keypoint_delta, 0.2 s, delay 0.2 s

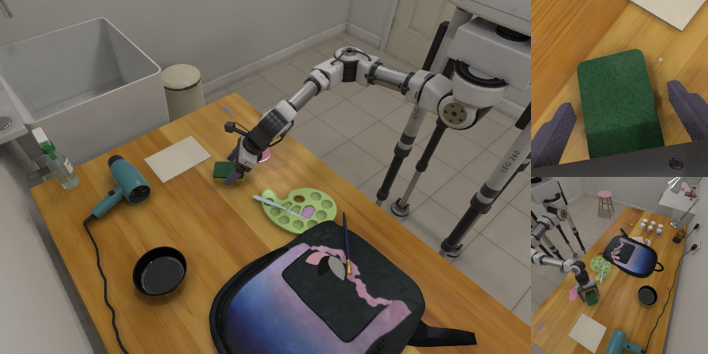R -110 816 727, -58 82 1, 3 1 100, 90. Camera 846, 0 76 65, 100 0 0

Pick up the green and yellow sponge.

R498503500500500500500500500
